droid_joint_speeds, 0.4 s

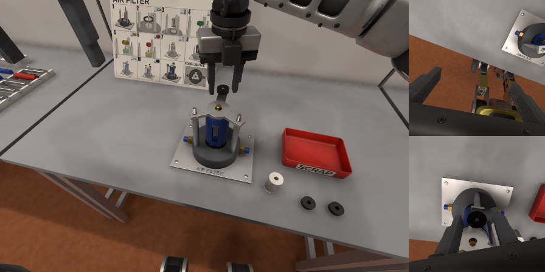R joints 95 12 -82 79 -87 100 -124, 470 -8 181, 1 0 -100, 21 -98 0, 45. L joints -15 134 43 113 -43 90 -134, 331 229 314, 0 0 -100, 0 -100 0, 110. Torso joints 402. Base. Head 5 50. Camera 117 7 420, 64 6 -77, 9 -100 0

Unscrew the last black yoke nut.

[0.01, -0.01, -0.02, -0.01, 0.01, 0.00, 1.17, 0.59, 0.00, 0.00, 0.00, 0.00, 0.00, 0.00, 0.00, 0.00, 0.000, 0.000, 0.000, 0.000, 0.00, 0.00]
